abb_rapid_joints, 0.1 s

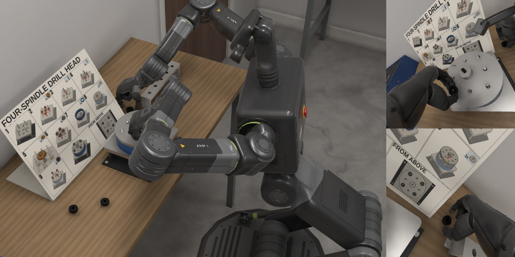R joints 116 32 -113 110 -120 71 -84, 543 -113 27, 0 0 -100, 99 -17 0, 24, tips 15 20 124, 15 74 126, 7 43 74, -10 40 66, -22 39 59. L joints 131 40 -103 135 76 -87 103, 407 121 128, 0 0 -100, -99 -14 0, 18, tips 17 -29 124, 23 -63 125, 7 -60 125, -10 -43 56, -22 -42 51. Torso joints 185. Camera -45 1357 1391, 17 -71 -68, -97 -23 0
T_ROB_R: MoveAbsJ [115.9,32.3,-113.2,109.7,-120.1,71.4,-84.4], vmax, fine, tool0;
T_ROB_R: g_MoveTo 23.9;
T_ROB_R: Set_thumb [14.5,19.7,124.4];
T_ROB_R: Set_index [14.8,74.2,125.5];
T_ROB_R: Set_middle [6.5,43.1,73.9];
T_ROB_R: Set_ring [-10.0,40.5,65.7];
T_ROB_R: Set_little [-21.6,39.4,59.1];
T_ROB_L: MoveAbsJ [131.1,40.0,-102.9,135.2,76.4,-86.5,102.9], vmax, fine, tool0;
T_ROB_L: g_MoveTo 17.5;
T_ROB_L: Set_thumb [17.3,-29.2,123.5];
T_ROB_L: Set_index [23.3,-63.2,125.2];
T_ROB_L: Set_middle [6.7,-60.3,124.8];
T_ROB_L: Set_ring [-10.1,-42.7,56.1];
T_ROB_L: Set_little [-21.7,-41.7,51.1];
Set_torso [185.4];

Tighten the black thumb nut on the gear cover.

T_ROB_R: g_MoveTo 24.0;
T_ROB_R: Set_thumb [14.7,19.5,124.4];
T_ROB_R: Set_index [14.8,74.6,125.6];
T_ROB_R: Set_middle [6.5,43.1,74.0];
T_ROB_R: Set_ring [-9.9,40.5,65.3];
T_ROB_R: Set_little [-21.6,39.4,59.2];
T_ROB_L: MoveAbsJ [130.8,41.1,-102.6,135.7,75.9,-85.0,99.9], vmax, fine, tool0;
T_ROB_L: g_MoveTo 2.4;
T_ROB_L: Set_thumb [13.4,-63.1,108.5];
T_ROB_L: Set_index [20.4,-42.6,117.2];
T_ROB_L: Set_middle [5.7,-47.6,118.9];
T_ROB_L: Set_ring [-10.6,-42.3,56.5];
T_ROB_L: Set_little [-21.3,-41.7,51.1];
